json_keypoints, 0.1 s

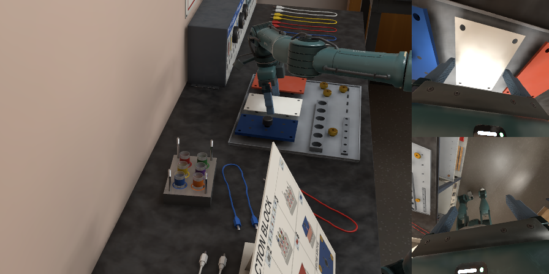R 382 -165 327, 0 0 -100, 0 -100 0, 110. L 539 382 36, -12 -17 -98, 83 -55 0, 110. Base. Camera -882 1143 889, 79 -31 -52, -35 -94 2
{"right": {"points": [382.3, -165.1, 447.1, 382.3, -100.1, 327.1, 382.3, -230.1, 327.1]}, "left": {"points": [552.7, 402.8, 153.8, 592.7, 346.6, 36.1, 484.6, 418.2, 36.6]}, "base": [0.0, 0.0, 0.000]}

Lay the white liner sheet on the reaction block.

{"right": {"points": [382.2, -165.2, 446.9, 382.2, -100.2, 326.9, 382.1, -230.2, 326.9]}, "left": {"points": [552.7, 402.8, 147.9, 592.7, 346.7, 30.3, 484.6, 418.3, 30.8]}}
